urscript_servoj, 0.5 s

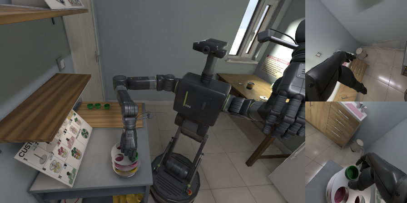R joints 88 51 -85 107 78 -57 19, 493 -143 173, 0 0 -100, 76 65 0, 40, tips 15 9 124, 15 84 126, 6 44 74, -10 40 66, -21 39 60. L joints 131 40 -67 80 88 -115 39, 422 245 579, 0 0 -100, -100 0 0, 96, tips 15 12 123, 21 -106 124, 4 -106 125, -13 -107 122, -28 -104 102. Torso joints 324. Base. Camera 823 132 783, -72 -42 -56, -55 83 9
servoj([1.5338, 0.8848, -1.4817, 1.8707, 1.3595, -1.0021, 0.3253]) # right
rq_move(149) # right
set_thumb([0.015, 0.009, 0.124]) # right
set_index([0.015, 0.084, 0.126]) # right
set_middle([0.006, 0.044, 0.074]) # right
set_ring([-0.010, 0.040, 0.066]) # right
set_little([-0.021, 0.039, 0.060]) # right
servoj([2.2892, 0.6992, -1.1698, 1.3936, 1.5293, -2.0036, 0.6893]) # left
rq_move(0) # left
set_thumb([0.015, 0.012, 0.123]) # left
set_index([0.021, -0.106, 0.124]) # left
set_middle([0.004, -0.106, 0.125]) # left
set_ring([-0.013, -0.107, 0.122]) # left
set_little([-0.028, -0.104, 0.102]) # left
set_torso([0.324])
set_base([0.000, 0.000, 0.0000])

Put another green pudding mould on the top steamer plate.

servoj([1.5934, 1.1110, -1.4540, 1.9692, 1.4480, -1.0600, 0.2592]) # right
set_thumb([0.014, 0.010, 0.124]) # right
set_index([0.015, 0.084, 0.125]) # right
servoj([2.2849, 0.7028, -1.1697, 1.4014, 1.5301, -2.0014, 0.6930]) # left
set_torso([0.325])
set_base([0.000, 0.000, 0.0001])
